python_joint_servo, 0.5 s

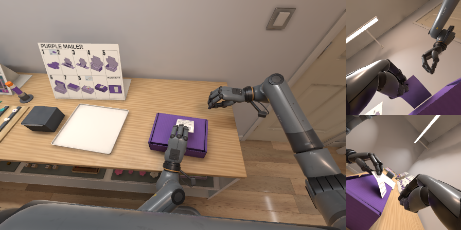R joints 22 37 -11 89 108 -76 -71, 554 -135 974, 4 57 -82, 6 82 57, 0, tips 16 47 121, 24 52 124, 6 50 124, -13 51 121. L joints -22 13 -53 112 48 44 -67, 433 -14 958, 96 -10 -28, -27 8 -96, 0, tips 17 -41 123, 24 -53 124, 6 -52 124, -13 -49 120. Torso joints 733. Base. Camera 123 5 1478, 59 5 -81, 8 -100 0
right.servo_j([0.386, 0.644, -0.196, 1.555, 1.890, -1.334, -1.240])
right.gripper.move(0.000)
right.move_thumb(0.016, 0.047, 0.121)
right.move_index(0.024, 0.052, 0.124)
right.move_middle(0.006, 0.050, 0.124)
right.move_ring(-0.013, 0.051, 0.121)
left.servo_j([-0.390, 0.222, -0.921, 1.958, 0.842, 0.770, -1.172])
left.gripper.move(0.000)
left.move_thumb(0.017, -0.041, 0.123)
left.move_index(0.024, -0.053, 0.124)
left.move_middle(0.006, -0.052, 0.124)
left.move_ring(-0.013, -0.049, 0.120)
torso.move(0.733)
base.move(0.000, 0.000, 0.000)

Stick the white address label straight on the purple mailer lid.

right.servo_j([0.367, 0.666, -0.254, 1.671, 1.801, -1.271, -1.135])
right.move_thumb(0.023, 0.078, 0.102)
right.move_index(0.022, 0.032, 0.113)
right.move_middle(0.006, 0.040, 0.118)
left.servo_j([-0.404, 0.212, -0.913, 1.956, 0.854, 0.748, -1.183])
left.move_thumb(0.019, -0.054, 0.118)
left.move_index(0.023, -0.047, 0.122)
left.move_middle(0.006, -0.045, 0.121)
